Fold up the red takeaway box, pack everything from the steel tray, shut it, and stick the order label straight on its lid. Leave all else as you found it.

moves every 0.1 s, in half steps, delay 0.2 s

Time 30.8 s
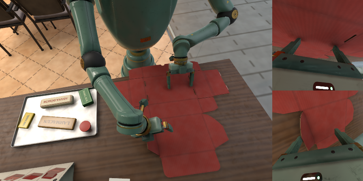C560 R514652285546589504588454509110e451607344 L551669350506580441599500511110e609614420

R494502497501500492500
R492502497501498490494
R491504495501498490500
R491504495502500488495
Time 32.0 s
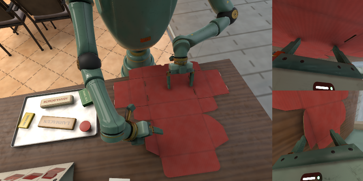C560 R509655283563578507577437509081e446610346 L551669350506580441599500511110e609614420

R491510495501500490500
R491512495501500490493
R493512495501500492500
R494512497501500492495
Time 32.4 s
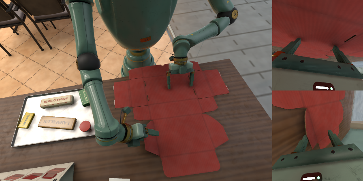C560 R506656283569572508571431508061e445611346 L551669350506580441599500511110e609614420

R495512495501500494500
R495512495501500494494
R495512495501500494500
R497514495501500496496
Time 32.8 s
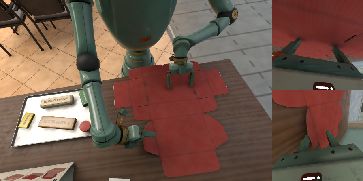C560 R505659282573568508568427508050e445610345 L551669350506580441599500511110e609614420

R497514495501500496500
R497512495
R499510496500502498500
R498508498500500498500
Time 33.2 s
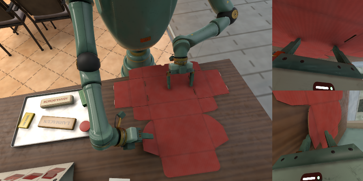C560 R504661281575565509565424508047e446609345 L551669350506580441599500510110e609614420

hold
R500502498500500500503
hold
hold
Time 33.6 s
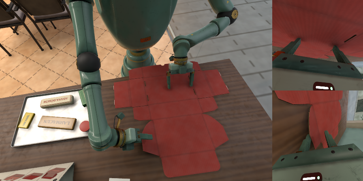C560 R503662281576564509564423508047e446608344 L551669350506580441599500510110e609614420

R500500498500500500495
hold
hold
hold
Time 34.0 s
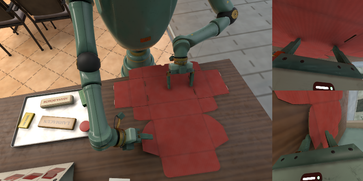C560 R504662281576564509564423508045e446608344 L551669350506580441599500510110e609614420

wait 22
L498522500500502500500
L498518500496502499500
L498518500492502499500
R500502498 L498516500488502498500
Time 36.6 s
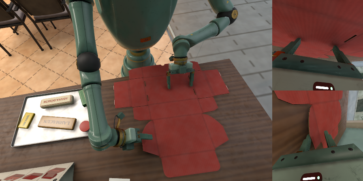C560 R504662281576564509564423508045e446608344 L551669350507579438599500510110e609615421

R500502498 L498516500488502498500
L500516500490502499500
L500514500490502499500
L500514500490502499500
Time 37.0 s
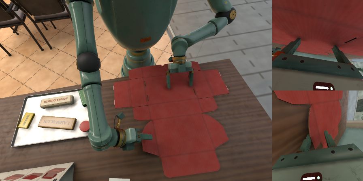C560 R504662281576564509564423508045e446608344 L551668350507571430599500510110e609616424

L500514502492502499500
hold
hold
L502516502
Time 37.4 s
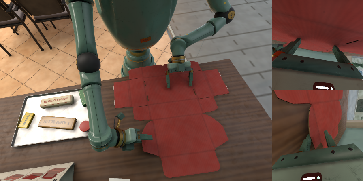C560 R504663281576564509564423508045e446608344 L551668350507565424600500509110e609617426

L502518502
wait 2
R504504499500500500497
R508506499
R510508499500500500497 L501520504
R510508501
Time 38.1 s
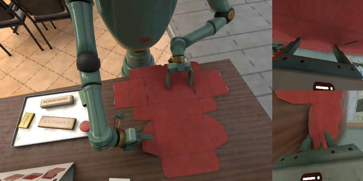C560 R504663281576564509564423508042e447608344 L551668350507565424600500509110e609617426

R510508501500500500497
R510508501
R508504501498500498497
R506502501
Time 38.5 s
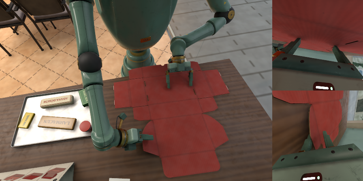C560 R506665281576564509564423508036e449607343 L551668350507565424600500509110e609617426

R504500499498500498497
hold
R502500500500500500497
hold
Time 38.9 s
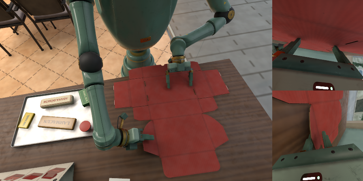C560 R507665282577563508562422509030e449607344 L551668350507565424600500509110e609617426

R500502500500500500497
hold
R500500498500500500497
hold
